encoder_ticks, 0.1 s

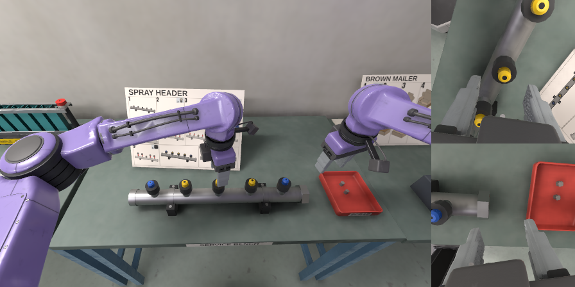R joints 137 68 51 115 -47 -103 57, 468 -315 197, 11 -4 -99, 27 -96 7, 51. L joints 94 18 96 95 -46 -119 -137, 455 -10 174, 0 0 -100, 96 27 0, 54. Torso joints 725. Base. Head 0 46. Camera 131 0 623, 70 0 -72, 0 -100 0
3603,2818,2633,3354,1515,878,2701,51,3116,2253,3135,3130,1530,694,495,54,725,0,0,2048,2048,2568

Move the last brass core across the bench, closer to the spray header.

3565,2782,2665,3325,1460,939,2579,54,3116,2253,3135,3130,1530,694,495,54,725,0,0,2048,2048,2568
